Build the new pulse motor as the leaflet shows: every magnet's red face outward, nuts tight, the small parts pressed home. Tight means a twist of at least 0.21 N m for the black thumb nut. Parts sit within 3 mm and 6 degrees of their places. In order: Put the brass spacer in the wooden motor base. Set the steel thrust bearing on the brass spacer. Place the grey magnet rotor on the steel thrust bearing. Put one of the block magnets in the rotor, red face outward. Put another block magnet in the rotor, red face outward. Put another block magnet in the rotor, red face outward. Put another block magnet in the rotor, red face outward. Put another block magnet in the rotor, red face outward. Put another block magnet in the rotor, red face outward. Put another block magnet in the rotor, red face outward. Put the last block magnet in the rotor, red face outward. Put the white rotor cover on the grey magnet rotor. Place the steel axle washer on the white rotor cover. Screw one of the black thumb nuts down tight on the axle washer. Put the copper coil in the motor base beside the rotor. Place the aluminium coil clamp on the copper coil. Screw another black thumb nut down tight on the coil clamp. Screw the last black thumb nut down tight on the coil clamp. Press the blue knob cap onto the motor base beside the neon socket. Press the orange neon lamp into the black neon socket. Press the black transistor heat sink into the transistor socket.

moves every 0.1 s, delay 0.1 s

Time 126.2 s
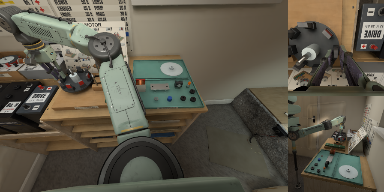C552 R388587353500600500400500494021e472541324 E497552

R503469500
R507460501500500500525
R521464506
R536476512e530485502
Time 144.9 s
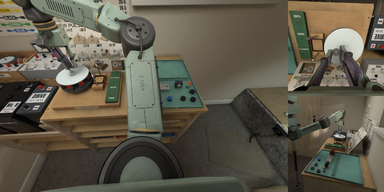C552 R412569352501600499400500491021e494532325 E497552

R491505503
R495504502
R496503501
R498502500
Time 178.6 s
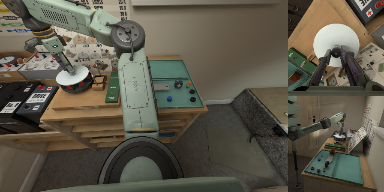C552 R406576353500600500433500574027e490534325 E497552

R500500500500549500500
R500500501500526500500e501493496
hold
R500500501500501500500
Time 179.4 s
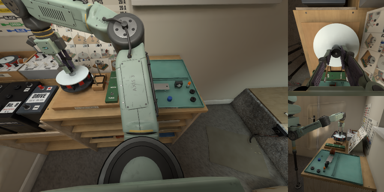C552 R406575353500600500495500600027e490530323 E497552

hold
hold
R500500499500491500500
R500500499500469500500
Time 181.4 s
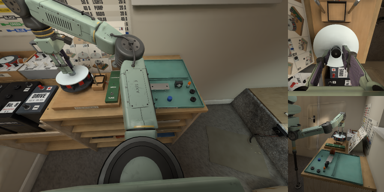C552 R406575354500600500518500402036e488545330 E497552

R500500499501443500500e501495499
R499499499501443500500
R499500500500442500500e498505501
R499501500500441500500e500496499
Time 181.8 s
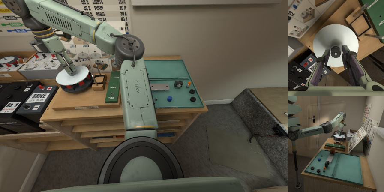C552 R406575353500600501586500449036e488545330 E497552

R500500500500442500500e501493498
R500499500500442500500
R500500500500452500481e499504501
R500500500500473500500
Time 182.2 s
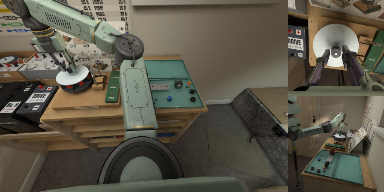C552 R406575353500600500594500534036e487544329 E497552

hold
hold
hold
hold
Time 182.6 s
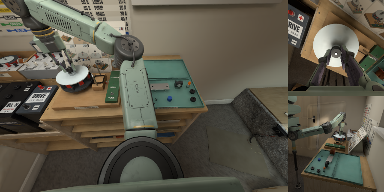C552 R406575353500600500583500555028e487545329 E497552

hold
hold
R500500500500509500500
R500501500500531500500
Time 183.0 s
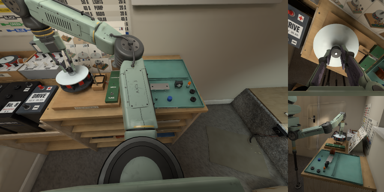C552 R406575353500600500583500555027e487545329 E497552

R500501500500550500500e503493498
R501501500500557500500
R501501500500558500500e502493498
R501500501500558500500
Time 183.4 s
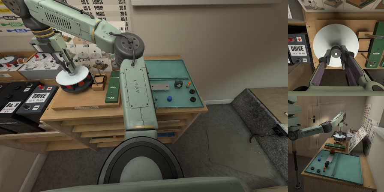C552 R406575353500600500600500495027e488543329 E497552

R501501501500558500500e502492497
R501501500500557500500
R501501500500559500500e502491497
R500501500500558500500
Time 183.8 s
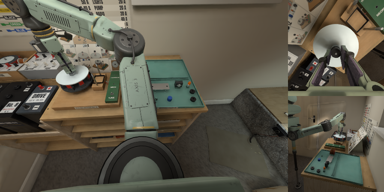C552 R406575354500600500559500420027e489540328 E497552

R500501500500558500500e502490496
R500501500500557500500
R501501500500558500500e502489495
R500501500500557500500e501496498
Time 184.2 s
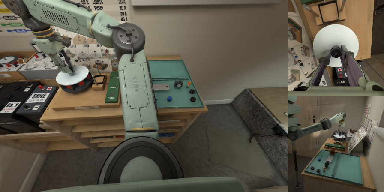C552 R406575353500600500476500403027e489536326 E497552

R500501500500558500500
R500501501500558500500
R500501501500557500500e499502501
R500501501500559500500
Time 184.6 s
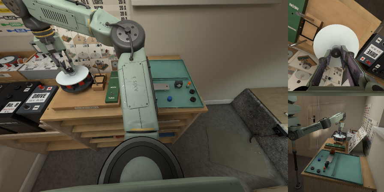C552 R406575353500600500411500455027e490534325 E497552

R500501501500558500500
R500501501500558500500e501501500
R501501501500558500500
R501501501500559500500e501503502
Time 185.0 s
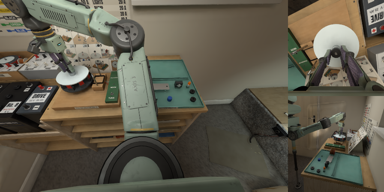C552 R406575353500600500408500540027e489534325 E497552

R501501501500559500500
R501501501500558500500
R501501501500549500500
R501501501501526500500
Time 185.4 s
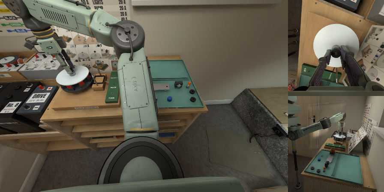C552 R406576353500600500473500596027e489534325 E497552

hold
hold
R500500500500500500500
hold
hold
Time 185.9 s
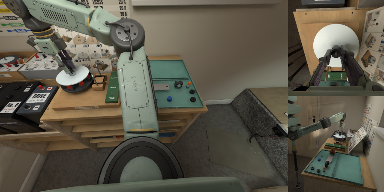C552 R406576353500600500497500600027e490533325 E497552

hold
R500500500500500500515
R500500500500500500509
hold
R500500500
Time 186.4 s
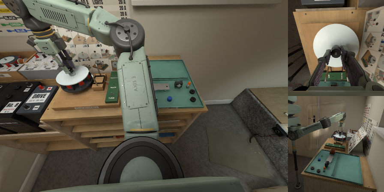C552 R406576353500600500497500600034e490533325 E497552

R500500500500499500500
R500500500500484500500
R501500500500461500500
R501501500501446500500e500508504
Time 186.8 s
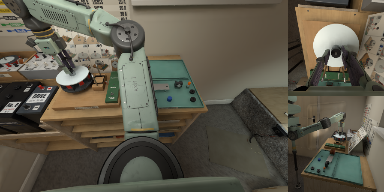C552 R406576353500600500479500598036e490534325 E497552

R501501500500441500500
R500500500500441499500e498508503
R500500501500442500500
R500500500500443500500
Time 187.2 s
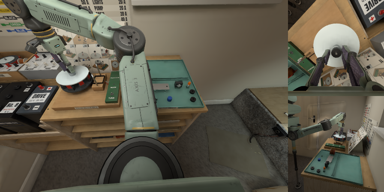C552 R406576353500600500411500546036e489538327 E497552

R501500500500441500500e499508503
R500500500500442500500
R500499500501441500500e497507503
R499500500500442500500
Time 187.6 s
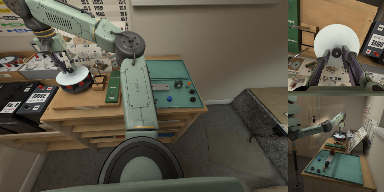C552 R406576353500600500408500462036e489542329 E497552

R500500500500440500500e497505502
R500501501500441500500
R500500501501442500500e499504501
R500500501500442500500e501494498
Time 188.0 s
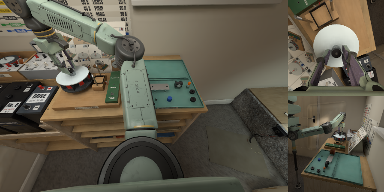C552 R406576354500600500472500404036e488545330 E497552

R500500500500441500500
R500500500501441500500e501500500
R500501500501441500500
R500500500500441500500e501497499
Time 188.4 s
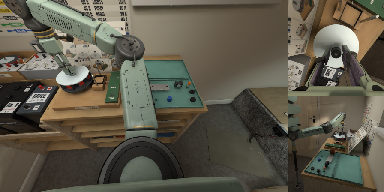C552 R406576354500600500557500418036e488545329 E497552

R499501499500442500500e500495499
R500500500500442500500
R500501500500440500500e498505502
R500501500500442500500e500500500
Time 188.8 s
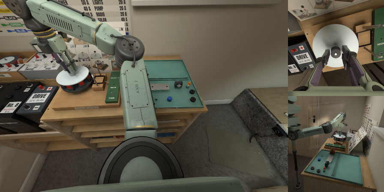C552 R406576354500600500600500492036e488545330 E497552

R500500499500442500500e502494498
R500500499500442500500
R500500500500442500481e499504501
R500500500500457500500
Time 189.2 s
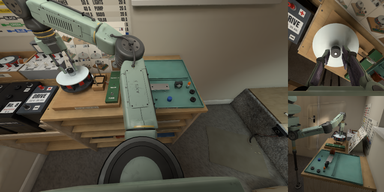C552 R406576353500600500569500572036e488545330 E497552

R500499500500481500500
hold
hold
hold
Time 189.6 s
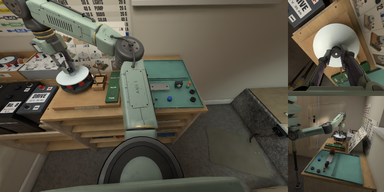C552 R406576353500600500546500589028e487546330 E497552

hold
R501500501501514500500
R501500500501535500500e504493498
R501500501500549500500
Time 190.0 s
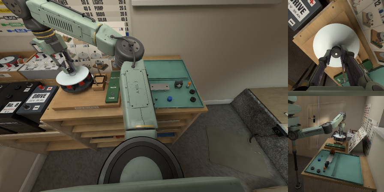C552 R406576353500600500559500581027e488546330 E497552

R501500501500552500500
R501500501500552500500e501493498
R501500501500553500500
R501500501500553500500e502491497
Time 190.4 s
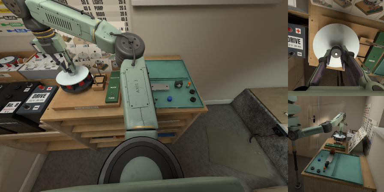C552 R406576353500600500598500517027e488543329 E497552

R501500501500553500500
R501500501500552500500e502492497
R501500501500552500500
R501501501500552500500e502492497
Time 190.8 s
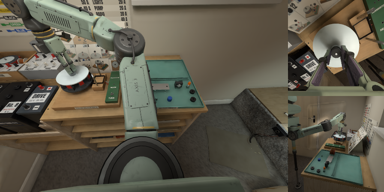C552 R406576353500600500582500443027e489540328 E497552

R502501501500553500500
R502500500500553500500e502490496
R501500500500552500500
R501500500500548500500e501490496
